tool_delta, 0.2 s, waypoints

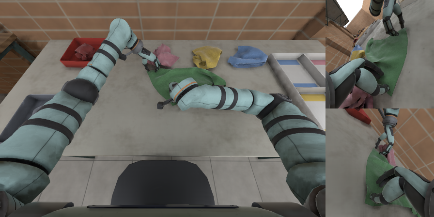R 44 422 274, 0 100 5, -11 -5 99, 27, tips 12 19 104, 17 59 105, 3 59 105. L -57 422 445, 5 100 -1, -100 5 8, 26, tips 13 -20 104, 18 -58 105, 3 -59 105. Base. Head 0 49. Camera 445, 0 89 46, 100 0 0

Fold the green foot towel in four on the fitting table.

R501499506500500500501t500499500i500501500m500500500 L500500506500500500501t500500500i500500500m500501500 B500499500
